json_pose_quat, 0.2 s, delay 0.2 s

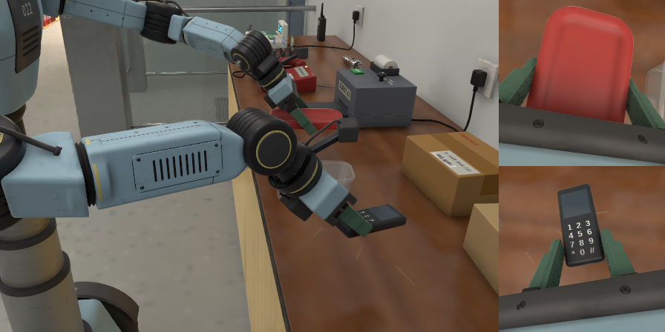R 632 -361 119, 68 21 -70, 30 -96 0, 45. L 664 78 100, 64 -9 -76, -14 -99 0, 97. Camera 430 -902 485, 9 89 -45, 100 -10 0
{"right": {"position": [0.632, -0.361, 0.119], "rotation": [0.057, -0.913, -0.138, -0.380], "gripper": 0.045}, "left": {"position": [0.664, 0.078, 0.100], "rotation": [0.022, 0.936, -0.067, 0.344], "gripper": 0.097}}

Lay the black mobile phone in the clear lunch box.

{"right": {"position": [0.625, -0.269, 0.124], "rotation": [0.030, -0.937, -0.071, -0.341], "gripper": 0.035}, "left": {"gripper": 0.087}}
